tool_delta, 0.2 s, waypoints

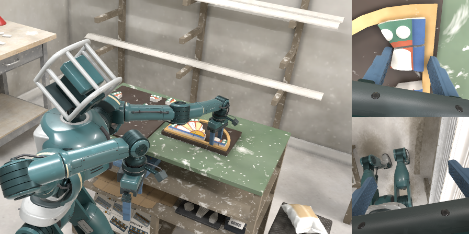R -57 828 919, 0 100 0, -20 0 -98, 110. L 289 1099 1710, 0 100 0, -66 0 -75, 55. Base. Camera 1965, 4 50 87, 100 -8 0

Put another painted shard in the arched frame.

R500500500 L499501493500500500508 B500500500
